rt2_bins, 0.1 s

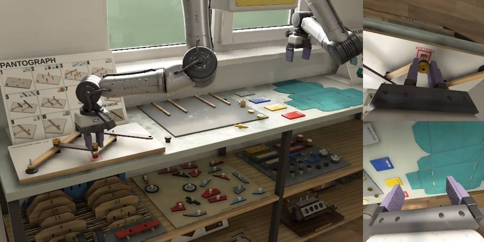R 164 -447 189, 0 0 -100, 0 -100 0, 94. L -46 605 69, 0 0 -100, -3 100 0, 24. Base. Camera -1130 929 600, 80 -47 -38, -50 -87 2

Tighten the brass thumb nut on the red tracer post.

0 128 128 128 128 128 128 0 128 128 128 128 128 87 255 128 128 128
